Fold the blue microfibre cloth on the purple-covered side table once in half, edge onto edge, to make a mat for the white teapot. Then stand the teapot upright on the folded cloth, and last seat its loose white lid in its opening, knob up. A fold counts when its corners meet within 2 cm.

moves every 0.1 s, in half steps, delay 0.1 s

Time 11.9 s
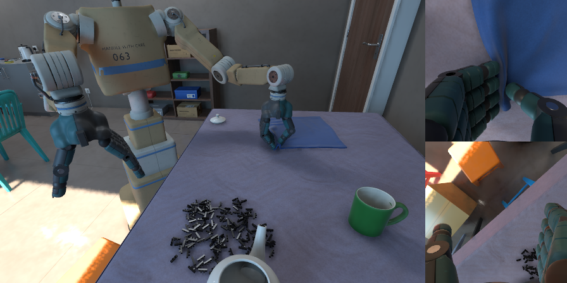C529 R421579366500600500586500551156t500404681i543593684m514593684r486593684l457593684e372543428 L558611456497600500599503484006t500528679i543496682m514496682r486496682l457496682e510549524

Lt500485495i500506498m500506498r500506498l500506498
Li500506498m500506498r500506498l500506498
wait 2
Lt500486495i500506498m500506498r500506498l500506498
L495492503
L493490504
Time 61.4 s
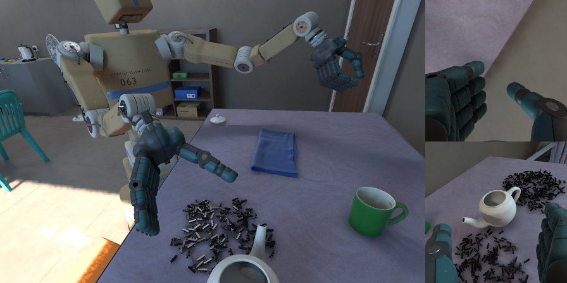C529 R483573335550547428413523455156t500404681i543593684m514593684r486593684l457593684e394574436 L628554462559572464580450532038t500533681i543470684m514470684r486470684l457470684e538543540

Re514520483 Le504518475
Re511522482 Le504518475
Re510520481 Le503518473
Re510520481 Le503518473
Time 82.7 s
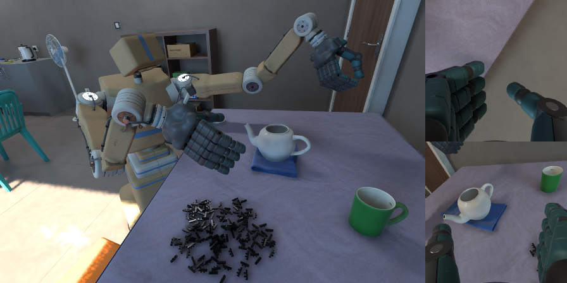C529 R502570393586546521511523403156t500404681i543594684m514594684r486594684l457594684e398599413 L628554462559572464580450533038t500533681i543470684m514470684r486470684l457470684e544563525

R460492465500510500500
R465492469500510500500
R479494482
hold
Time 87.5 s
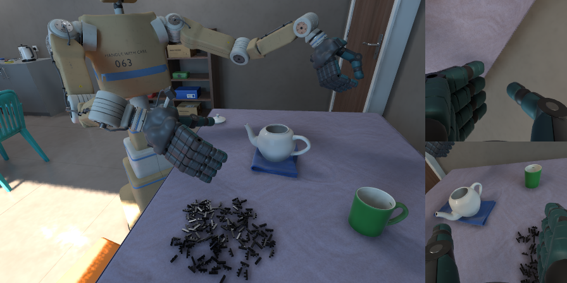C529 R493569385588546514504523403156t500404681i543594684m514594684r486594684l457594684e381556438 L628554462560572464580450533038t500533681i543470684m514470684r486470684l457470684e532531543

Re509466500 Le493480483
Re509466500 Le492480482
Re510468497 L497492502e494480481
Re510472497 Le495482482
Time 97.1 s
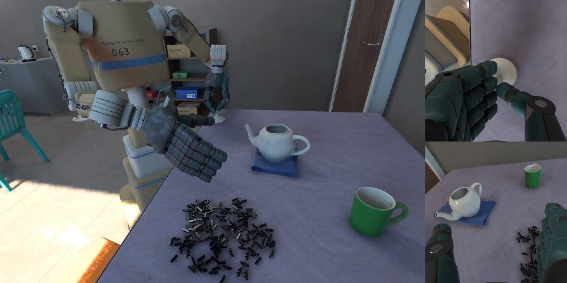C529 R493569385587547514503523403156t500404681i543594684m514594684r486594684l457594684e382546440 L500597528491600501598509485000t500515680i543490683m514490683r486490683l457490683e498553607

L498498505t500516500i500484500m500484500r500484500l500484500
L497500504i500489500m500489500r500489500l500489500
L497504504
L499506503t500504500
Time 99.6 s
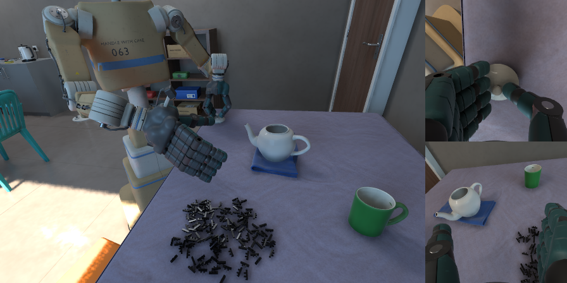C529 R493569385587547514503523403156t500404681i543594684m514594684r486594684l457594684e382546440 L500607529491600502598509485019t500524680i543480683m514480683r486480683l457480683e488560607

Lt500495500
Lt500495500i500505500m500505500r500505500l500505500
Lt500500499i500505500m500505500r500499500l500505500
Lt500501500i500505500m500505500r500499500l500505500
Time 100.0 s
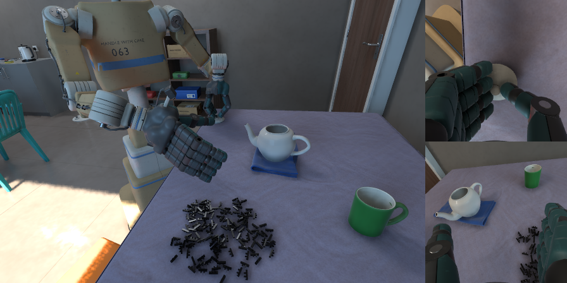C529 R493569385587546514503523403156t500404681i543594684m514594684r486594684l457594684e382546440 L500607529491600501598509485011t500521681i543484684m514484684r486484684l457484684e488560607

Li500506500m500506500l500506500
hold
Lt500499500i500506500m500506500l500506500
Li500506499m500506499l500506499
Lt500491497i500504498m500504498r500504498l500504498
Lt500484494i500507497m500507497r500506497l500507497
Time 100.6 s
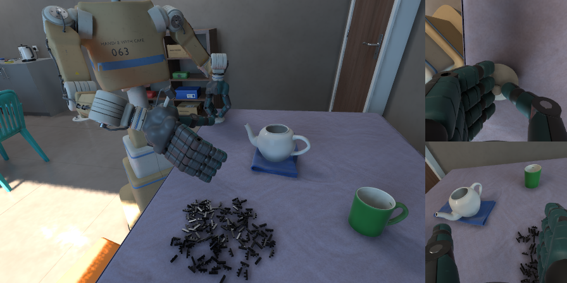C529 R493569385587547514503523403156t500404681i543594684m514594684r486594684l457594684e382546440 L500607529491600501598509485011t500523681i543487684m514487684r486487684l457487684e488560607

Lt500478490i500509496m500509496r500509496l500509496
Lt500479491
hold
hold
L497482502
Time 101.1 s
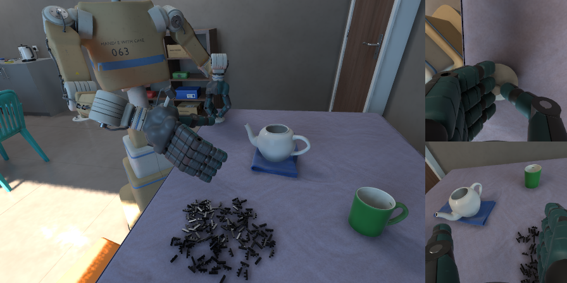C529 R493569385587547514503523403156t500404681i543594684m514594684r486594684l457594684e382546440 L500607529492600501598509485007t500521680i543488683m514488683r486488683l457488683e488560607

L497468502
L498460501
L498462501
L498474501
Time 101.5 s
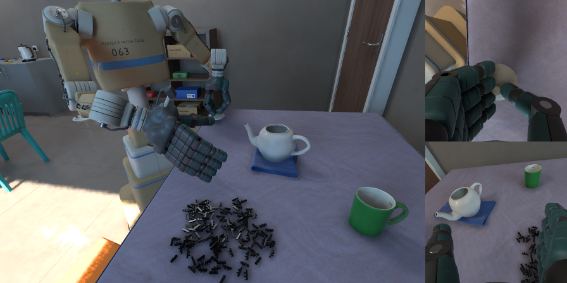C529 R493569385587546514503523403156t500404681i543594684m514594684r486594684l457594684e382546440 L500601529492600501599508485007t500521680i543488683m514488683r486488683l457488683e493556608

hold
hold
L497496502
L499494498
L508484482493498492500
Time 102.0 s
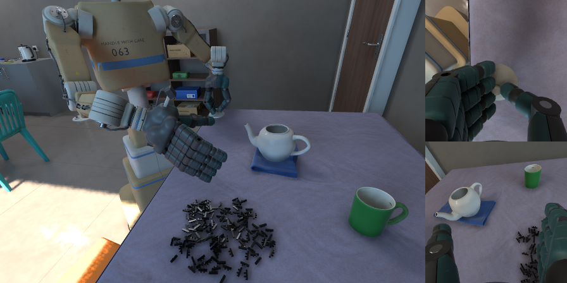C529 R493569385587547514503523403156t500404681i543594684m514594684r486594684l457594684e382546440 L500599529491600501598509485007t500521680i543488683m514488683r486488683l457488683e496553608

L520470461487494485500
L529456442485490481500
L537450431483488482500
L540448425481488483500
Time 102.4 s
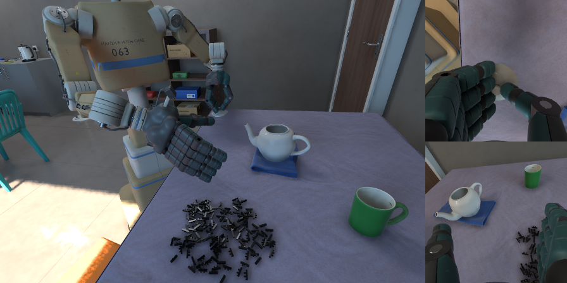C529 R493569385587547514503523403156t500404681i543594684m514594684r486594684l457594684e382546440 L505592519502600492599497490007t500521680i543488683m514488683r486488683l457488683e500554601

L540446425483488486500
L540446425482488489500
L542446424481490487500
L542446424481490487500
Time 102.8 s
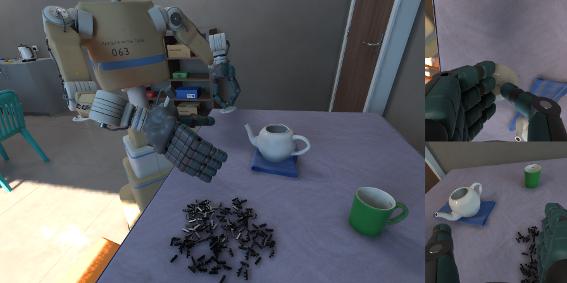C529 R493569385587547514503523403156t500404681i543594684m514594684r486594684l457594684e382546440 L515582502512597480599487500007t500521680i543488683m514488683r486488683l457488683e507555587

L539446423481488490500
L541448422483488494500
L543450421485490497500
L546458419488488500500
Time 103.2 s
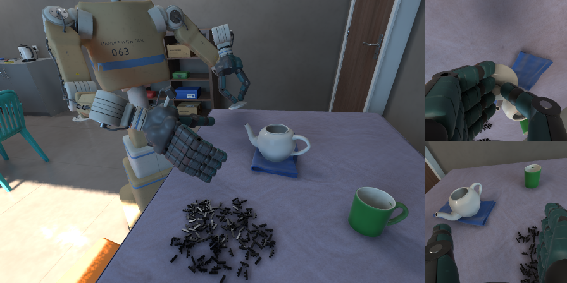C529 R493569385587547513503522403156t500404681i543594684m514594684r486594684l457594684e382547440 L525571484520593470598483510007t500521680i543488683m514488683r486488683l457488683e512554571

L547466416489488501500
L547474412494488506500
L549480411500488509500
L550488410504488511500
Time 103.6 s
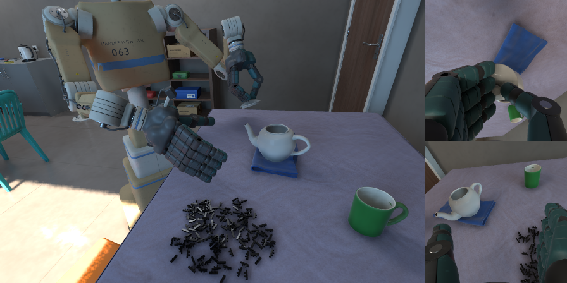C529 R493569385587547513503522403156t500404681i543594684m514594684r486594684l457594684e382547440 L534565468519592467597486519007t500521680i543488683m514488683r486488683l457488683e513553556

L550494410508486514500
L548496414512486516500
L543496421515488519500
L534498437517490518500t500481492m500509496
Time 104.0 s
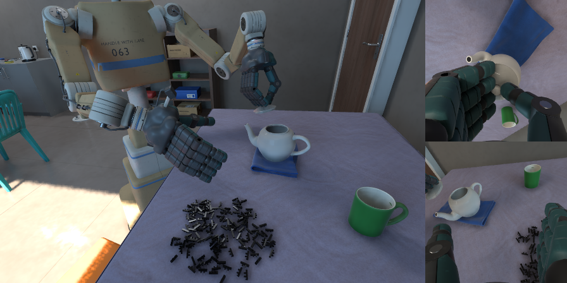C529 R493569385587547513503522403156t500404681i543594684m514594684r486594684l457594684e382547440 L545565448510596475596497527007t500521680i543488683m514488683r486488683l457488683e514545531

L525498454518494515500
L520498466517494514500
L516498471516494512500
L513498474512496509500
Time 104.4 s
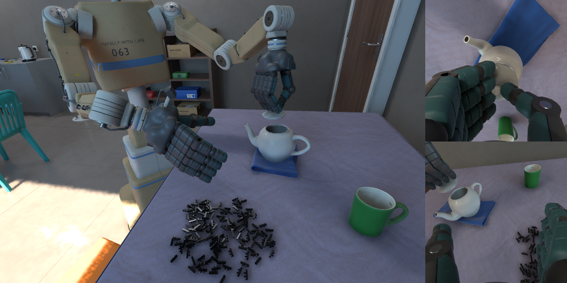C529 R493569385587547513503522403156t500404681i543594684m514594684r486594684l457594684e381547440 L552565437497599489594506533007t500521680i543488683m514488683r486488683l457488683e514529512

L507498480508498507500
L502498492505498502500
hold
hold
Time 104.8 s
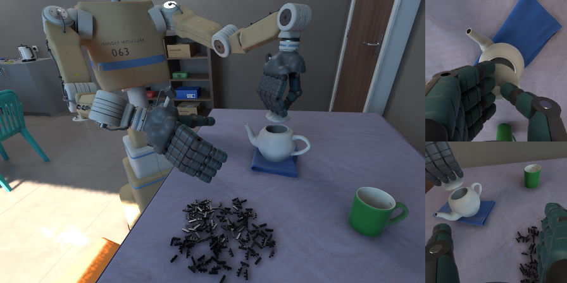C529 R493569385587547513503523403156t500404681i543594684m514594684r486594684l457594684e381547440 L554565432491600497593509536007t500521680i543488683m514488683r486488683l457488683e512515502

hold
L492508507
L491520509
L491526509
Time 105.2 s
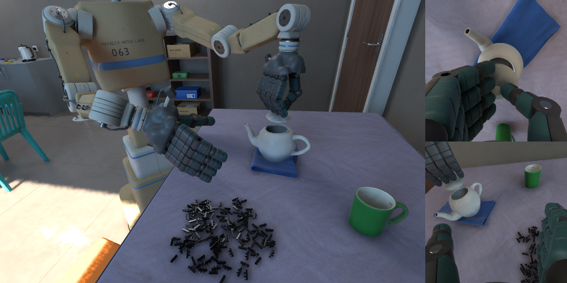C529 R493569385587547514503523403156t500404681i543594684m514594684r486594684l457594684e382547440 L554566432492600497593508536007t500521680i543488683m514488683r486488683l457488683e512516502

L494526506
L494522506
L494516506
L495506503
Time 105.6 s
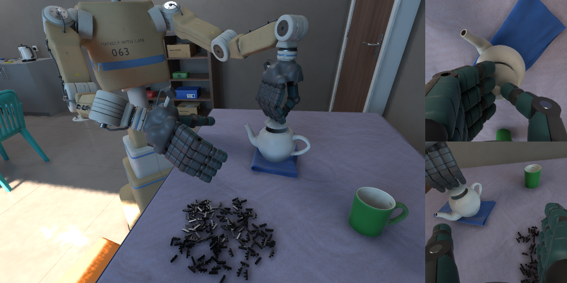C529 R493569385587547514503523403156t500404681i543594684m514594684r486594684l457594684e381547440 L554573433492600497593508536007t500521680i543488683m514488683r486488683l457488683e512520503

hold
hold
hold
L496500505
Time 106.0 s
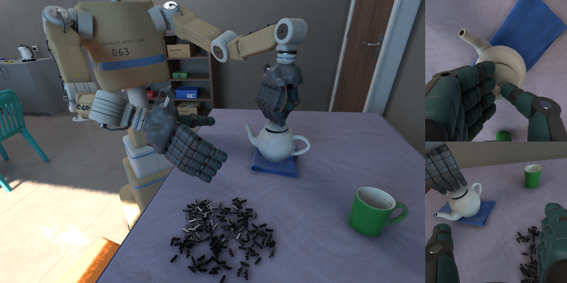C529 R493569385587547514503523403156t500404681i543594684m514594684r486594684l457594684e381547440 L554574433492600497593508536007t500521680i543488683m514488683r486488683l457488683e511521503

L496506505
L495508503
L495504503
L495502503
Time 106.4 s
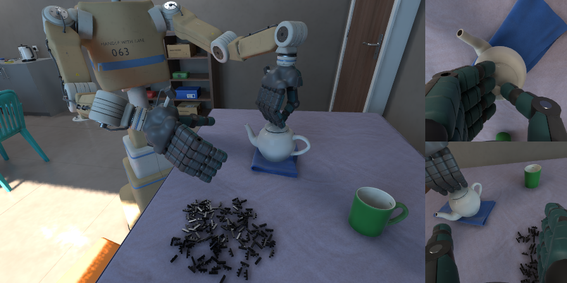C529 R493569385587547514503523403156t500404681i543594684m514594684r486594684l457594684e381547440 L554577433492600497593508536007t500521680i543488683m514488683r486488683l457488683e511521504

L493504504
L493502504
L495500503
L496500505
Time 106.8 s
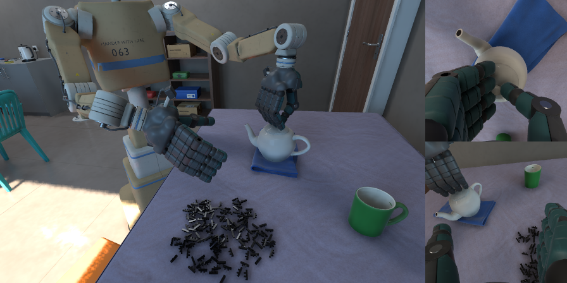C529 R493569385587547514503523403156t500404681i543594684m514594684r486594684l457594684e381547440 L553578433492600497593508536007t500521680i543488683m514488683r486488683l457488683e511522504

L496500505
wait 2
L493500504
hold
Lt500486495i500506498m500507497r500506498l500506498
Lt500495498i500502499m500503499r500502499l500502499
L494496506t500501500i500499500m500499500r500499500l500499500
Lt500501500i500499500m500499500r500498500l500499500
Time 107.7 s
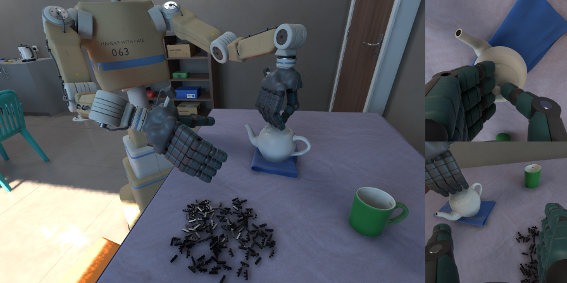C529 R493569385587547514503523403156t500404681i543594684m514594684r486594684l457594684e382547440 L554578433493600497593508536008t500521680i543488683m514488683r486488683l457488683e511522504

L496496505t500502500i500498500m500498500r500498500l500498500
Lt500502500i500498500m500498500r500498500l500498500
L495492503t500506500i500493500m500493500r500492500l500493500
L493474504t500513500i500486500m500486500r500491499l500486500
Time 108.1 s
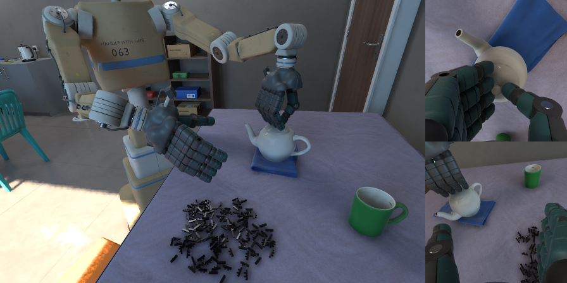C529 R493569385587547514503523403156t500404681i543594684m514594684r486594684l457594684e382547440 L554578433492600497593508536012t500524680i543486684m514486684r486486684l457486684e511522504

L498454508t500517500i500482500m500482500r500480500l500482500
L511440524t500515500i500485500m500485500r500484500l500485500
L528442542t500509500i500489500m500489500r500489500l500489500
L543460561t500503500
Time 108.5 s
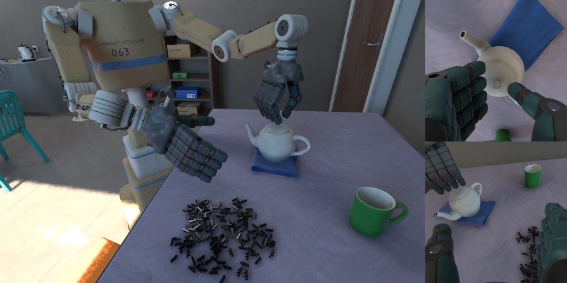C529 R493569385587546514503523403156t500404681i543594684m514594684r486594684l457594684e382547440 L555570435492600497593508536042t500537680i543469684m514469684r486469684l457469684e513520505

L552480572
L556490576
L556490576
L555490574
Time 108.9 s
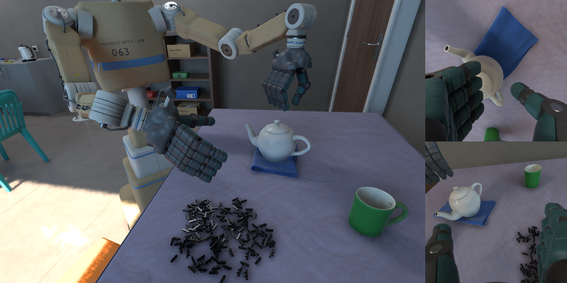C529 R493569385587547514503523403156t500404681i543594684m514594684r486594684l457594684e381547440 L568565450492600497593509536050t500540680i543464684m514464684r486464684l457464684e522519517

L555490574
L555490574
L553490574
L551490570
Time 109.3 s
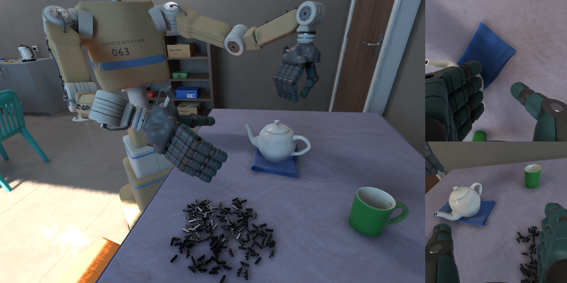C529 R493569385587547514503523403156t500404681i543594684m514594684r486594684l457594684e381547440 L581564466492600497593509536050t500540680i543464684m514464684r486464684l457464684e528516526

L548490565
L541490557
L535490554
L529490548
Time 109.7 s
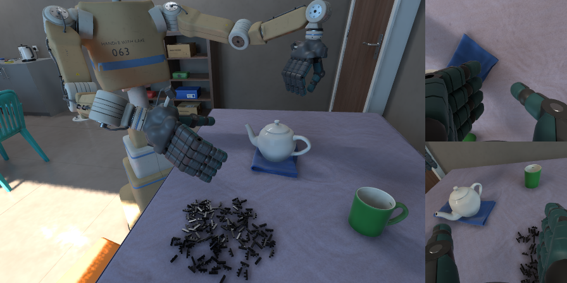C529 R493569385587547514503523403156t500404681i543594684m514594684r486594684l457594684e381547440 L592563479491600497593510536050t500540680i543464684m514464684r486464684l457464684e532510531

L524492539
L511492524
L499494510
hold
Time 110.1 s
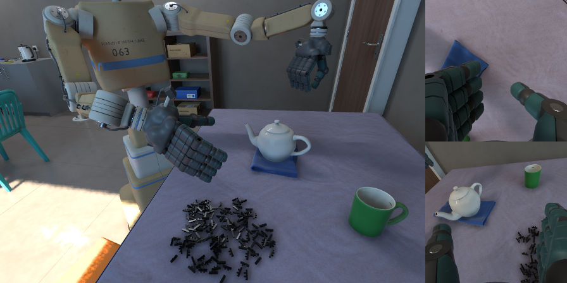C529 R493569385587547514503523403156t500404681i543594684m514594684r486594684l457594684e381547440 L598562485491600497593509536050t500540680i543464684m514464684r486464684l457464684e533507532

hold
hold
hold
hold
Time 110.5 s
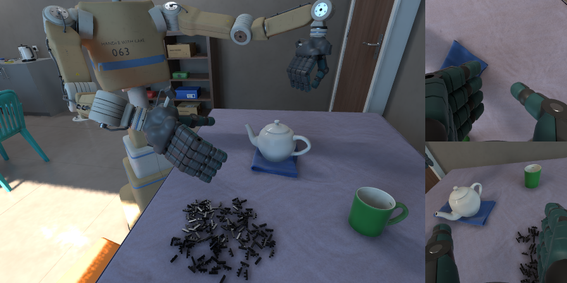C529 R493569385587547514503523403156t500404681i543594684m514594684r486594684l457594684e381547440 L598562485492600497593509536050t500540680i543464684m514464684r486464684l457464684e533507532

hold
hold
hold
hold
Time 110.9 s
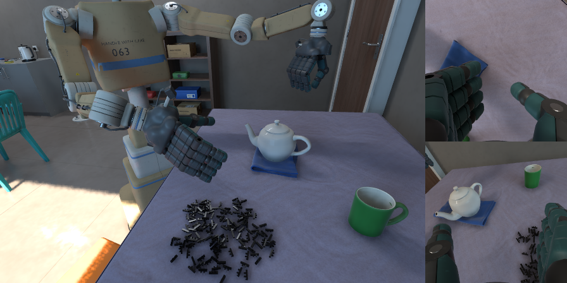C529 R493569385587547514503523403156t500404681i543594684m514594684r486594684l457594684e381547440 L598562485492600497593509536050t500540680i543464684m514464684r486464684l457464684e533507532

hold
hold
hold
hold
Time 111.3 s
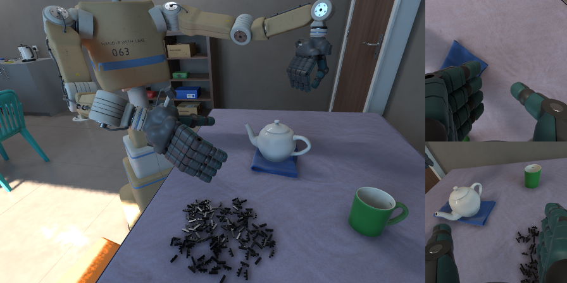C529 R493569385587547514503523403156t500404681i543594684m514594684r486594684l457594684e381547440 L598562485492600497593509536050t500540680i543464684m514464684r486464684l457464684e533507532

done
